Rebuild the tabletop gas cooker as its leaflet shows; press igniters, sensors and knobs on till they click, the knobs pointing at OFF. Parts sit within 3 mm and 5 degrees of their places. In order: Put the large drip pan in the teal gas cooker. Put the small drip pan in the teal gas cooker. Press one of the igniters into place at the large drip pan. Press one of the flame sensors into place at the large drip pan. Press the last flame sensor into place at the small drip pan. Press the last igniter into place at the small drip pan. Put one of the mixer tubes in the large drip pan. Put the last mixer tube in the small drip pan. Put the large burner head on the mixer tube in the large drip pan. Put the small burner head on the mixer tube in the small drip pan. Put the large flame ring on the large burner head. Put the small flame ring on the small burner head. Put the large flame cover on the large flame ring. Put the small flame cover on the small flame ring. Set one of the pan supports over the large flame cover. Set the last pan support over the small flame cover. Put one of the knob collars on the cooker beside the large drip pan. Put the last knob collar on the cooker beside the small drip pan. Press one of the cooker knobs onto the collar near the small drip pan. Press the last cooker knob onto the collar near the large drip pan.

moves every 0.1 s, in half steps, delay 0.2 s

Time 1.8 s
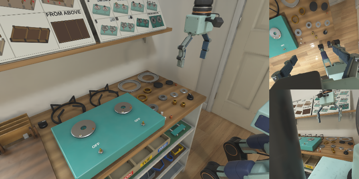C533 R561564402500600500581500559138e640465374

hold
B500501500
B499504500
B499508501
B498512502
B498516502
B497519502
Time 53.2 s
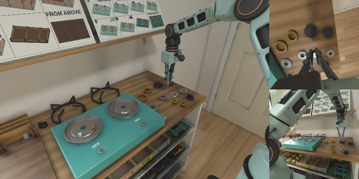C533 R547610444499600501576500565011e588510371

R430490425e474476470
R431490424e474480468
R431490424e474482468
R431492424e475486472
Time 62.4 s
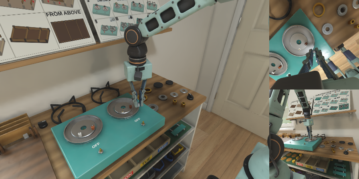C533 R499600382500600501592499539011e570494343

R444516496500462500500
R468520499501478502500
R485518498501490502500
R498510501
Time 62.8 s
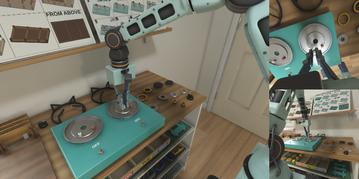C533 R487603381500600501578499563011e563500349

R502504499
hold
R500500500
hold
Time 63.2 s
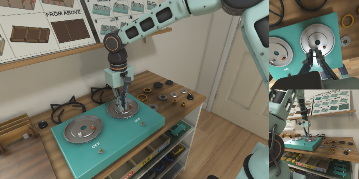C533 R487605381499600501576499565011e562501350

hold
R500504500
R500508500
R500512500
R502514499
R502516499
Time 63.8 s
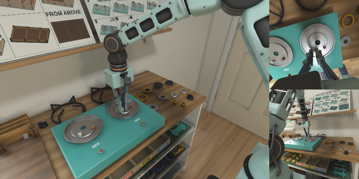C533 R487605381499600501576499565011e562501350

R500514500
R500510500
hold
R499504498
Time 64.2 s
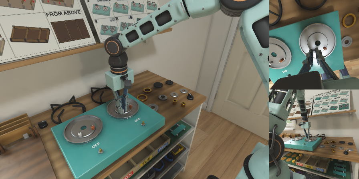C533 R487608381499600502576499565011e561501350

R499500498
R499498498
hold
hold
hold
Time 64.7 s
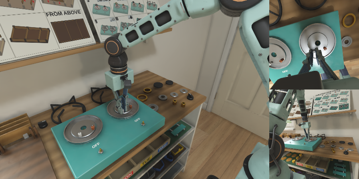C533 R487608381500600502576499565011e561501350

hold
R499498498500500500514
R499498498500500500511
hold
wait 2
